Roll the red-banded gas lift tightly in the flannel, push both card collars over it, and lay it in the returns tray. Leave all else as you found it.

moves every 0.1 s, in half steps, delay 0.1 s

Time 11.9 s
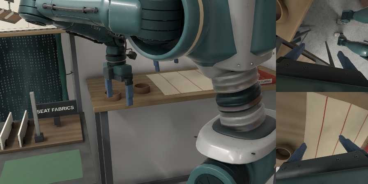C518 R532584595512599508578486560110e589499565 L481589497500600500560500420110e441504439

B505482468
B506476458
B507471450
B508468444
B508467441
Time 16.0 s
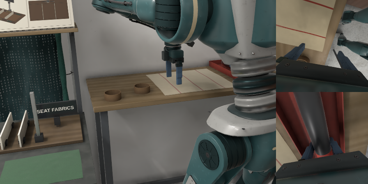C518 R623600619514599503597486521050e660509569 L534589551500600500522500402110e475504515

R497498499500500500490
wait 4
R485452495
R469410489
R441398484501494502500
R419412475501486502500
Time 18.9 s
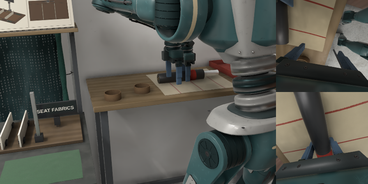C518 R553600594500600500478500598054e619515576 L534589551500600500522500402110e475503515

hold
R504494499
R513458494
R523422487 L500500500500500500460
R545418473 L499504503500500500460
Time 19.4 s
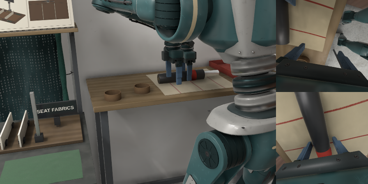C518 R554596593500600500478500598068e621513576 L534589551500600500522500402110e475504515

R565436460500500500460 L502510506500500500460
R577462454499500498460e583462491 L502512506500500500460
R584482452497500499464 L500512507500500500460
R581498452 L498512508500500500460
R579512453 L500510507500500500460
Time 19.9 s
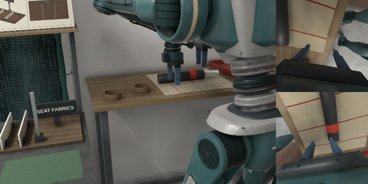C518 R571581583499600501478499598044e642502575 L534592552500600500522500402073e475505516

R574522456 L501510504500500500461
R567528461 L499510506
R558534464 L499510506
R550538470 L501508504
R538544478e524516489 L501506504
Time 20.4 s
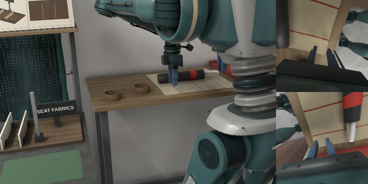C518 R590587572499600500478500598026e660505569 L534594554500600500522500402028e476507517

R524544486e509510496 L501506504
R512526492e502510499 L499504503
R503508498e500502500
Re500500500
hold
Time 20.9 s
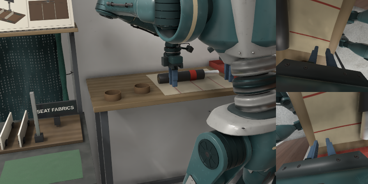C518 R596596568500600500478500598026e664507567 L534596555500600500522500402025e477508517

R500502500 L500502500
R500516500 L499516503
R500530500 L499532503
R500532500 L499534503
R501526502 L501526502
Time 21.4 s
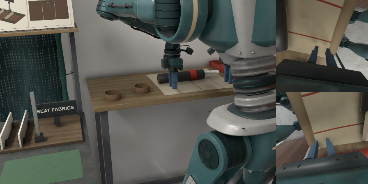C518 R596599568500600500478500598026e663509568 L534599555500600500522500402025e478510517

R500518500 L500516500
R500512500 L500510500
R500510500 L498508501
R500508500 L498508501
R500506500 L498510501
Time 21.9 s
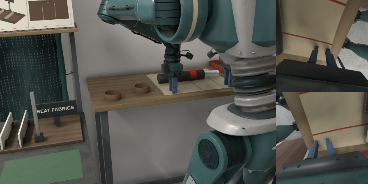C518 R596602568500600500478500598026e662511568 L534603555500600500521500402025e478513518

R500506500500500500490 L500508500500500500490
R500506500500500500490 L500508500500500500490
R501506502500500500490 L500506500500500500490
R501506502500502500492 L498506501498500501492
R501504502499502498492 L498506501497500499493
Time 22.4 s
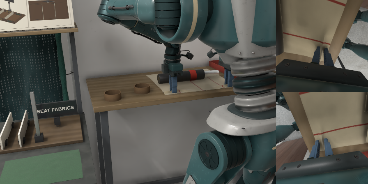C518 R596602568500600500478500598012e662511568 L534603555500600501521501402009e478513518

hold
R503506501500500500495 L499508498500500500495
hold
hold
R502506499 L499506498
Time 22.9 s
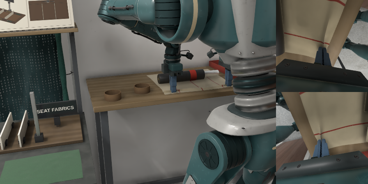C518 R596602568500600500479500598002e662511568 L534603555500600500521500402002e478513518

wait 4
R499476513 L497476509
R497446528 L492446524
R493434540 L490434540
R489438548 L489440548
R487450556 L487450554
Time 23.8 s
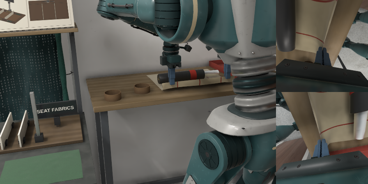C518 R595593574500600500479500598002e664507567 L533594560500600500522500402002e478509518

R486458562e483476507 L487458561
R487466564 L487466564502500499500
R488474565 L487472564
R486486566 L485480565
R485496565 L487490564
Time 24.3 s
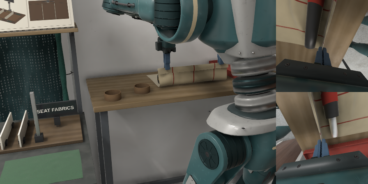C518 R592581590500600499479500598002e659502569 L529583577500600500522500402002e483506521

R486510562 L486502562
R489522555 L486510559
R491534544 L489522553
R495544532 L491534542
R498548518 L493542526
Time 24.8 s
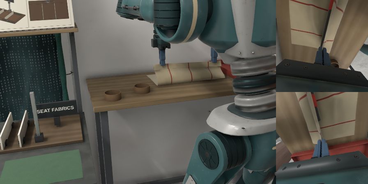C518 R588585606500600499479501598002e651505573 L526584593500600499522499402002e495512526

R499548506 L495546515
R500544500 L498542504
R502538492 L502536492
R509522466e511498498 L508522468
R515506442 L510508443
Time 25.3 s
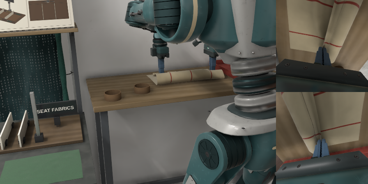C518 R588597608500600500479500598002e647511574 L525595596500600500522500402002e500519528

R517500431 L512504427
R516500430 L514504426
R517500434 L512502430
R518502436 L512504430e466476484
R514500441 L510502436e471480485
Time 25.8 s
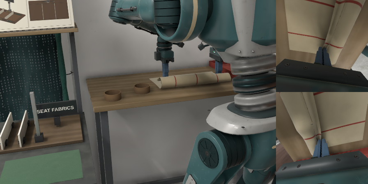C518 R591598591499600500479500598002e656509571 L529596580500600501521501402002e486514522

R514500445e514492493 L510504438
R512500449e513490494 L509504444
R511500455499500498516 L507504452
R507502478 L504504469
R501502502 L500502486
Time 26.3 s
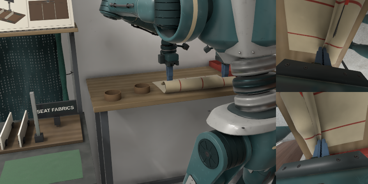C518 R595598576500600500479500598003e661508569 L532596565501600501521501402002e480509519

hold
R497494499
R488464493 L501504497498500501500
R476436485501500502500
R458434473498500511500
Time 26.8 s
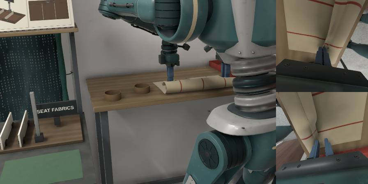C518 R594595576500600500479500598018e661507569 L532596564500600501521501402002e479509519

R445450460496500519500
R438470452495500525500
R437484451493500529500e492504503 L499500498
R440500453493500529500
R446510459494500530500
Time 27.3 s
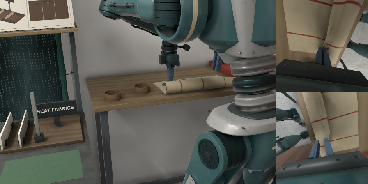C518 R579583565482598496479500598018e660505569 L532596563500600500521500402002e479509519

R455520465493500529500
R469526475495500525500
R483528485497500514500
R493524493499500506500 L500502500500500500516
R496514498 L498502508
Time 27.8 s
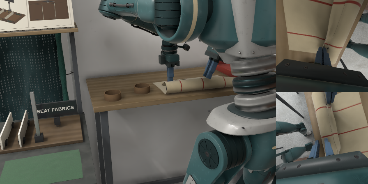C518 R569588556461592491479500598018e660512569 L532596563500600500521500402002e479509519

L497502514
L499500513
L498500508
hold
hold
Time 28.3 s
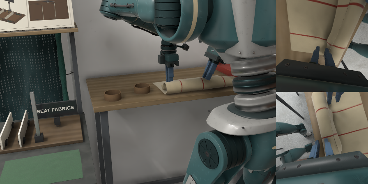C518 R568589556459591492479499598018e660512569 L531596566500600500521500402018e480510519

hold
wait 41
R498510523 L497476521
R494510542 L498454533501500497500
R492514550e481496508 L519458504503500479500
R493516548 L546476465508500461500
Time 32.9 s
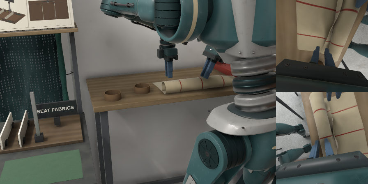C518 R567588562459591492478499598018e660512569 L532590569503600501521500402018e481508519

R493516548 L560494446513500453500
R495514547 L560508453511500455500
R495512547 L536520486505500471500
R494510549 L506522520
R497504543 L493514540501500497500
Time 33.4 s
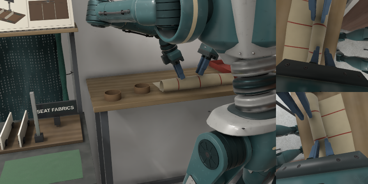C518 R564588574459591491479500598018e656511571 L544590560536593508521500402018e469515510

R500494529 L491512544
R502486503 L489514545
R503484483 L491514544
R507496474 L489510545501500502500
R506512477 L487508547504500502500
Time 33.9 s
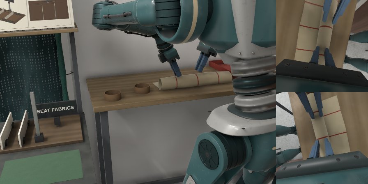C518 R564585576460591491479500598018e656511571 L542590573537593509521501402018e473518513

R502522499 L489510545504500502500
R495522525e484506505 L491508544504500502500
R489514538e481500508 L493498536
R491512544 L495486525
R492514546 L498480504
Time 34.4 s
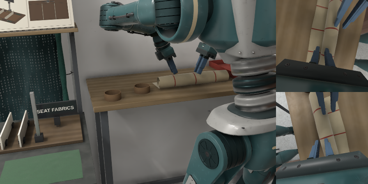C518 R563588580459591492479499598018e654511572 L539590584536593511521504402018e478519517

R492516546 L503482483500500500500
R495514547 L506498472
R495512547 L505514475497500499500e491496494
R495510547 L500524500500500500500
R494510545 L496524527
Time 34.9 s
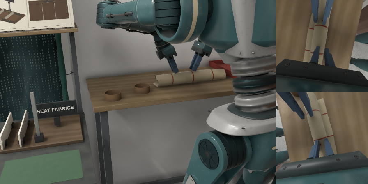C518 R560588592459591491479500598019e649513573 L540589580536593511521503402018e476517516

R495502539 L493518540503500501500
R499492527 L491510544503500501500
R501486504 L489512548504500502500
R503484483 L491512544504500502500
R506496472 L491508544503500501500
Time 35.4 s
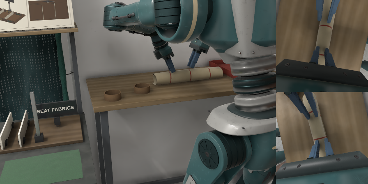C518 R559586598460591491479500598018e646513574 L537590591535592515521507403018e481520519

R505512475 L490508547
R500522500 L491510549
R495524525 L492508546503500501500
R492516539 L494500538
R493512543 L493488526502500499500
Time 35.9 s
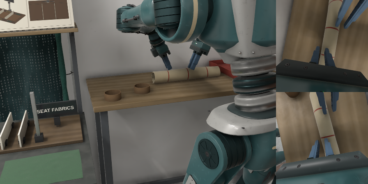C518 R559588598460591492479499598018e647514574 L535590603535592516521509403018e492523524

R492514546 L483480511502502489500
R494514545 L471480495504502481500
R494514545 L465496490506500477500
R492512546 L467510493506502477500
R492510546 L478522510503502486500
